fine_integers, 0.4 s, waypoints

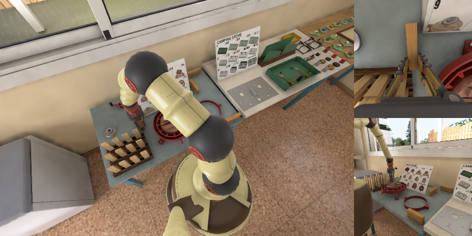R 530 237 813, 0 0 -100, 8 -100 0, 26. Base. Camera 38 171 1706, 43 -18 -88, -38 -93 0
52987,23732,81317,-31374,-1298,-18,2568,0,0,0

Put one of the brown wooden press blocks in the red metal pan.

53004,23658,81325,-31409,-1308,-3,0,1,0,0
